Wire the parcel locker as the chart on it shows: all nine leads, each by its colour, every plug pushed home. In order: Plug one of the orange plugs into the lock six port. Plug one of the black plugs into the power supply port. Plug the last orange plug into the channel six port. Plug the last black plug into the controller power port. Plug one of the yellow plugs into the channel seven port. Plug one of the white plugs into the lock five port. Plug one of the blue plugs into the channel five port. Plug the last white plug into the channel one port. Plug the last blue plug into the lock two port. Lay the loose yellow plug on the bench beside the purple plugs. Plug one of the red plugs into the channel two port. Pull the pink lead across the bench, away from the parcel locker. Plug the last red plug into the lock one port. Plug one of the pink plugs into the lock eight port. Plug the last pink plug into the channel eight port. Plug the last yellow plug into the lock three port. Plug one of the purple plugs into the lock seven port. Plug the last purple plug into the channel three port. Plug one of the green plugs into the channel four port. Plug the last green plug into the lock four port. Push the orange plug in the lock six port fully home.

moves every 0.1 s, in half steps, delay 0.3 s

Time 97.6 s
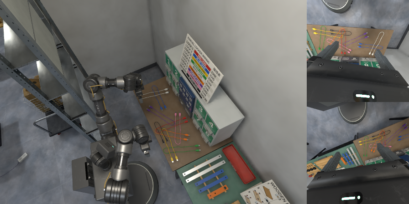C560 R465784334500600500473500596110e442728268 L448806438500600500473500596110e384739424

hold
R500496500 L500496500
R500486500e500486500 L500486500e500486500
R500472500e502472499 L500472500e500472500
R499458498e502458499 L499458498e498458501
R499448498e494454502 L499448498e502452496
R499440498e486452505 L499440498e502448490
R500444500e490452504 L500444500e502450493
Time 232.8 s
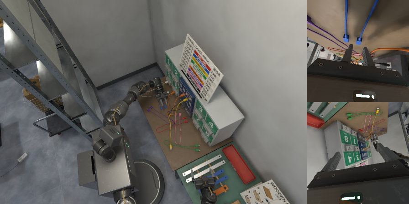C560 R549835308496557582400500495110e518791198 L491905470525574438593499536030e444813459

L502520496500498500500
L500514497
L500508497
hold
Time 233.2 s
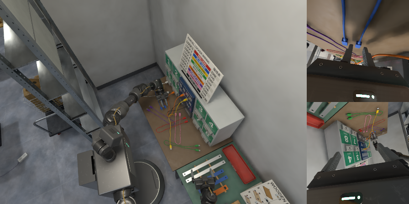C560 R549835308496557582400500495110e518791198 L491908469524574438593500536030e447817456

hold
hold
hold
hold
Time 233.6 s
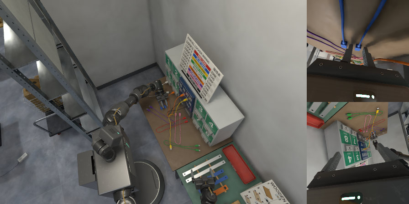C560 R549835308496557582400500495110e518791198 L491911468524574438593500537030e447819455

hold
hold
hold
hold
L500500500500500500470
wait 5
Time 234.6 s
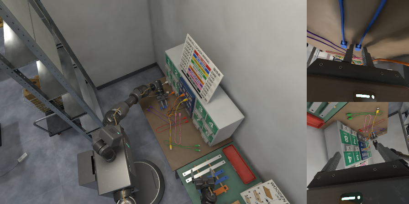C560 R549835308496557582400500495110e518791198 L491911468524574438593500537026e447820455

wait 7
L498492501
L497482503
L495466507
L495456510
L496446511500496500500
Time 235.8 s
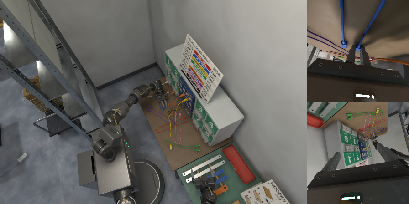C560 R549835308496557582400500495110e518791198 L491910468524574438593500537015e447819455

L499442508500490500500
L505442506500478500500
L511446504498470501500
L515450505500462500500
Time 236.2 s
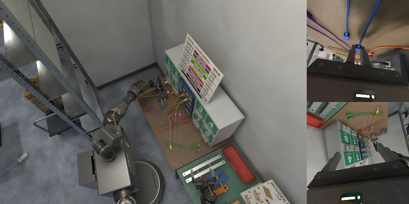C560 R549835308496557582400500495110e518791198 L491901470526575439592500539015e443811461

L518452505500460500500
L518452505502460499500
L520452504499460498500
L517454504499460498500
